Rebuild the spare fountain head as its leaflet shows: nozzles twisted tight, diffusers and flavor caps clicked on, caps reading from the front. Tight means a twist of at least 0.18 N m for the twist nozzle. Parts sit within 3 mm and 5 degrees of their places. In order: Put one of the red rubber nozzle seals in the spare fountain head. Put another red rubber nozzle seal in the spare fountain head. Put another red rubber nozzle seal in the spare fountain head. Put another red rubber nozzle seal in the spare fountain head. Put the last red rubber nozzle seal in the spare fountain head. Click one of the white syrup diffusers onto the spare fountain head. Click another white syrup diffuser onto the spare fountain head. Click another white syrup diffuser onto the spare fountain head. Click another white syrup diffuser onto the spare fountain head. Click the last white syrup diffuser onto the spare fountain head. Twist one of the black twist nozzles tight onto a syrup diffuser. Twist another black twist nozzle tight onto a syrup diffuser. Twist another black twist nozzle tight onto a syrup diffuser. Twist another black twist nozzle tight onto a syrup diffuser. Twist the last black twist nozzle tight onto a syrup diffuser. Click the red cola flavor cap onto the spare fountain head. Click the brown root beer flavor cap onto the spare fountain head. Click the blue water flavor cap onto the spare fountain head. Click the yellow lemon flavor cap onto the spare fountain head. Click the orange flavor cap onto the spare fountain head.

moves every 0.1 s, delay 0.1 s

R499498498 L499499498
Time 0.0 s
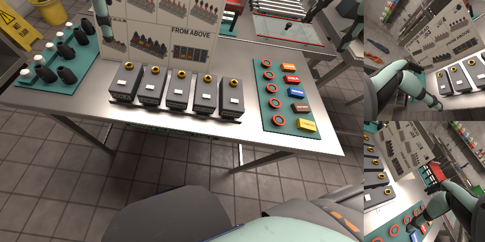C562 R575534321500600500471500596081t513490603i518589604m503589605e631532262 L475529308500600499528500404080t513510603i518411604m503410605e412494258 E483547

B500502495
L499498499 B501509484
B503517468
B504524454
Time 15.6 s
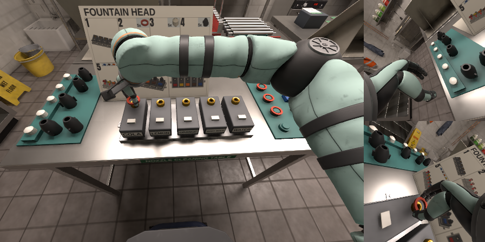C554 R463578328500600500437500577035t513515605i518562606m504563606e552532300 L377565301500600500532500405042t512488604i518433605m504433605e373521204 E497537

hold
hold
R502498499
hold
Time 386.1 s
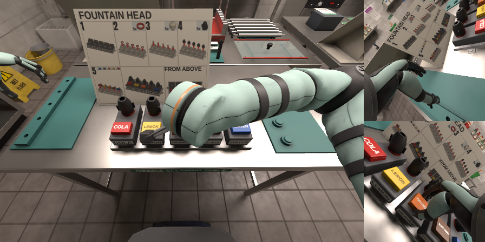C554 R500580303500600500490500599035t514516604i516565605m504564605e575541297 L397562323500600500443500418063t513499605i518423606m504423605e370534235 E500537

R504465501t499495500i500505500e504479498
R507456502i501502500m500502500e506474496
R510453504t499499500i501498500m500499500e510473494
R512453504t500501500i501497500e511473492
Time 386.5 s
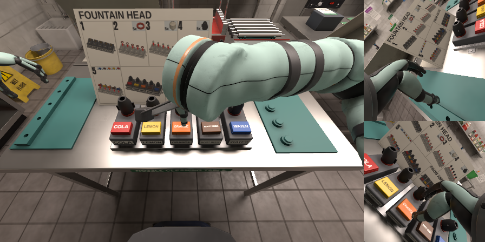C554 R503562305500600500490500599043t513512604i517568606m504567605e578529295 L397562323501600500443500418063t513499605i518423606m504423605e370534235 E500537

R512459504t500501500e510478492
R510466503e508485494
R507476502e505490496
R505485502
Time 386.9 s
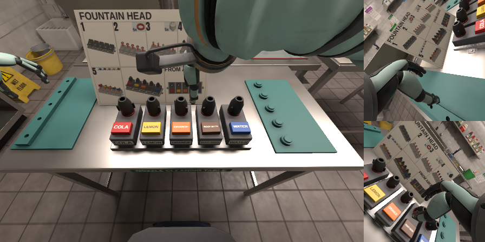C554 R507548307500600500490500599041t513512604i517566606m504566605e582521292 L397562323500600500443500418063t513499605i518423606m504423605e369534235 E500537

R504490501
R503493500
R502495499
R501496499
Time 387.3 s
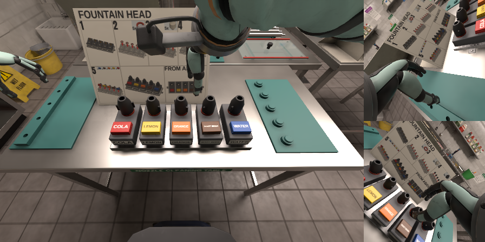C554 R508545307500600500490500599041t513512604i517566606m504566605e582519291 L397562323500600500443500418063t513499605i518423606m504423605e369534235 E500537

hold
hold
hold
hold
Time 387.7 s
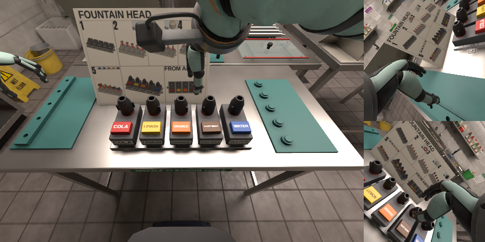C554 R508544307500600500490500599041t513512604i517566606m504566605e582518291 L397562323500600500443500418063t513499605i518423606m504423605e370534235 E500537

hold
hold
hold
hold
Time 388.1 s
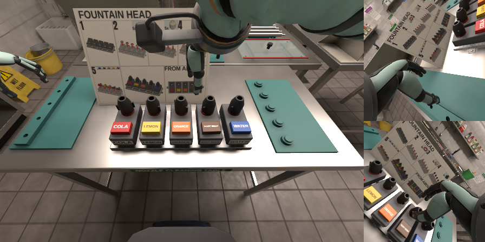C554 R508544307500600500490500599041t513512604i517566606m504566605e582518291 L397562323500600500443500418063t513499605i518423606m504423605e369534235 E500537

done
